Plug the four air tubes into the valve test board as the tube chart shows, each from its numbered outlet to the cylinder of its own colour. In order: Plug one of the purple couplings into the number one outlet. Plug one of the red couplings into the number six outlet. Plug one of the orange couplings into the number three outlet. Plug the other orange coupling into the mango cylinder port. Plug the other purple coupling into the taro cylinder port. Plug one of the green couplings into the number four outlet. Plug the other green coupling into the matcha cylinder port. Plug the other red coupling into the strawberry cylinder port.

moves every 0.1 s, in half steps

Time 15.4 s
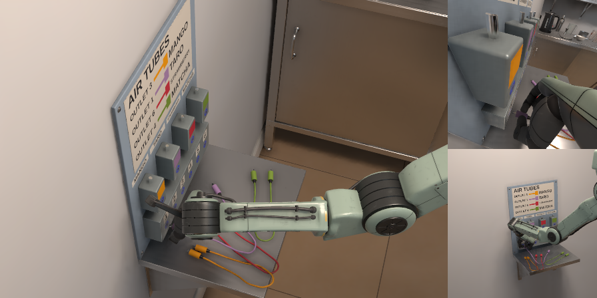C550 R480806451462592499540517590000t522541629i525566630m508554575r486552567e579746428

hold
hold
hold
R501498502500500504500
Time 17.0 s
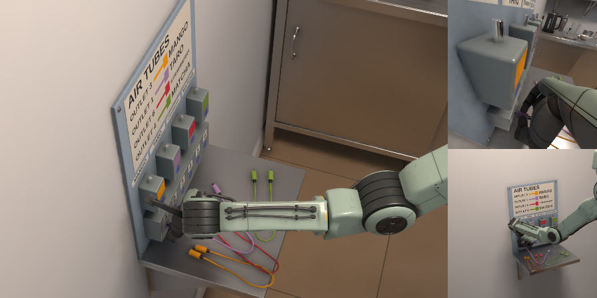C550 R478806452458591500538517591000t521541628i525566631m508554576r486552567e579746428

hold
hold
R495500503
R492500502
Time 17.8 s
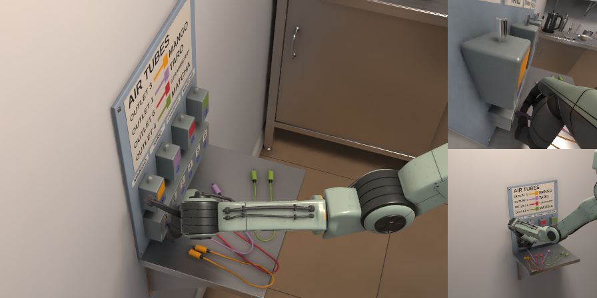C550 R477806452459591500538517591000t520542628i525567631m508554576r486552567e578745428

R483498506
R483498506
R481498507t506522487i505479485
R479498508
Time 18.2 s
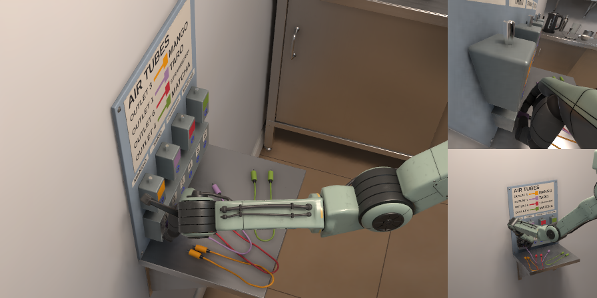C550 R475806452459591500538517591000t519542628i525567631m508554576r486552567e576743429

R485498505
R483498506
R481498507
hold
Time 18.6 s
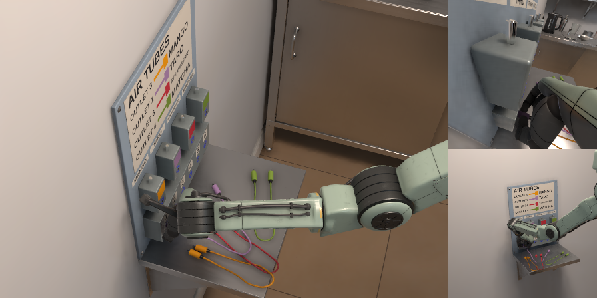C550 R475806452459591500538517591000t519542628i525567631m508554576r486552567e576742429

R486498507
R491498504
R493498504
hold
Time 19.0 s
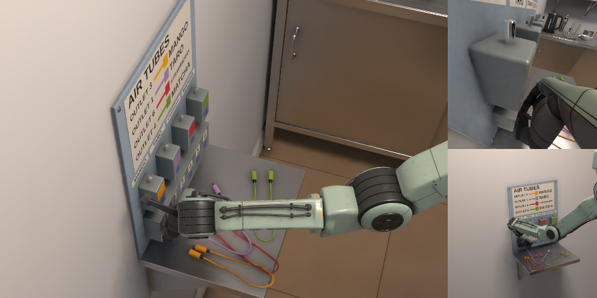C550 R475806452458591500538517591000t519542628i525567631m508554576r486552567e576743429

hold
R494498505t504516492i503484490
R496498504t501505498i501495498
R497498504t500499500i499500500
Ri499501500
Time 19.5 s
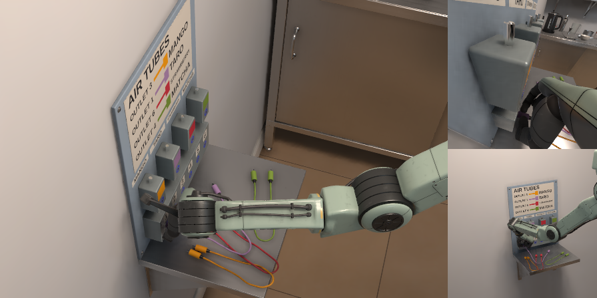C550 R475806452458591500538517591000t519541628i525567631m508554576r486552567e577744429

R498502501t501499500
R503500501t501499500i500501500
R513486500t500497500i499503500
R526472503t501493500i499510499m500499505r500498504
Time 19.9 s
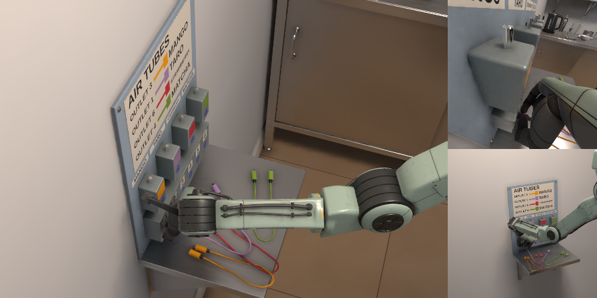C550 R476805453458591500538517591003t519539628i524569631m508554576r486552567e578745429

R538470510501496502500t502490500i499512499m500498508r500498506
R547476519504492503500t502490501i498511500m500498509r500499506
R554480523504490503500t502495500i499506500m500500507r500499507
R562492534504486504500t501499500m500501505r500499506
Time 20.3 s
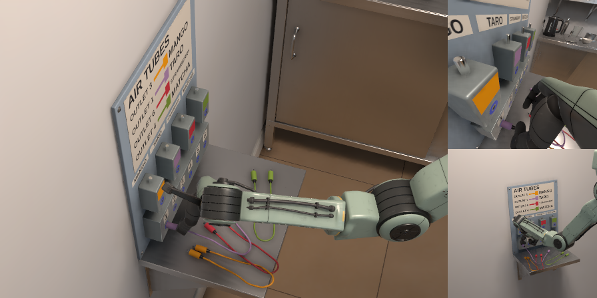C550 R486798456457590499533517593020t521528629i523582631m508552585r487549574e589756431

R571510543504484504500t501501500m500501504r500499505
R570530548505484506500r500500503
R564542549505484506500r500500502
R547548537504486504500
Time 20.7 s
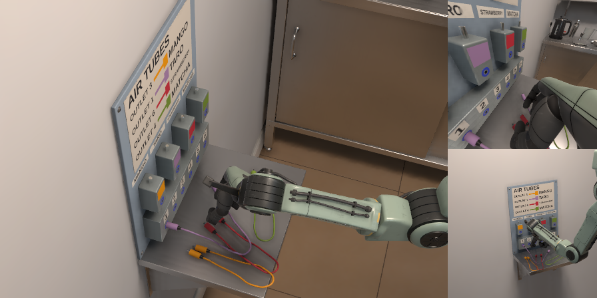C550 R499802464454588497522515596020t522529628i523583630m508553589r487549579e609768435

R530548525504488504500
R516540514504492504500
R510530506504494503500
R505518502
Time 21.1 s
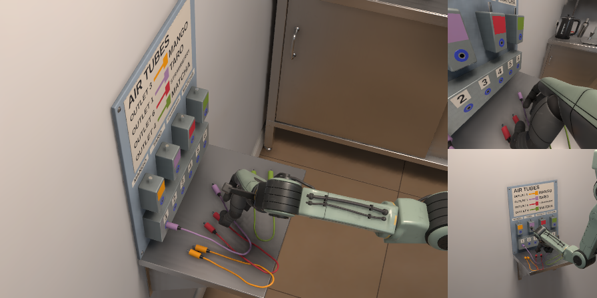C550 R505812469451587495513512598019t522529629i523583630m508553589r487549580e618772436

R501508502
hold
R500502500
hold
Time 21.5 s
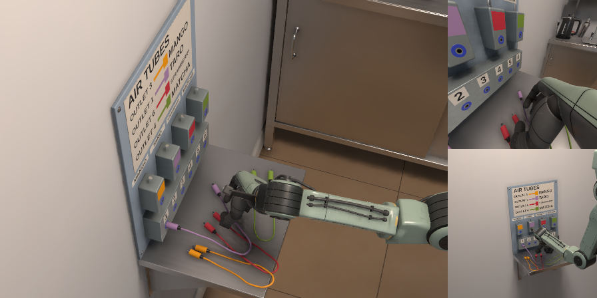C550 R505813470451587495512512598019t522529629i523583630m508553589r487549580e618772436

hold
R494506501
R485514501
R483520502
